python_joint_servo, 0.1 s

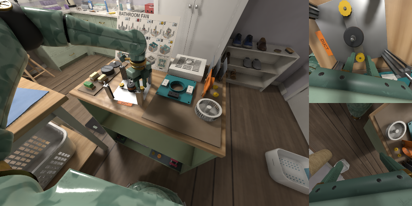R joints 150 68 -107 108 -120 141 -163, 418 -359 1114, 0 0 -100, 50 87 0, 110. L joints 122 31 -121 90 133 -83 136, 560 183 900, 0 -1 -100, 88 -48 0, 32. Torso joints 236. Base. Head 14 51. Camera 185 19 1264, 61 16 -78, 25 -97 0
right.servo_j([2.613, 1.178, -1.875, 1.889, -2.086, 2.464, -2.837])
right.gripper.move(0.110)
left.servo_j([2.137, 0.540, -2.111, 1.569, 2.313, -1.457, 2.381])
left.gripper.move(0.032)
torso.move(0.236)
base.move(0.000, 0.000, 0.000)
head.move(0.249, 0.887)

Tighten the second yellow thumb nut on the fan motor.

left.servo_j([2.134, 0.542, -2.111, 1.568, 2.309, -1.455, 2.378])
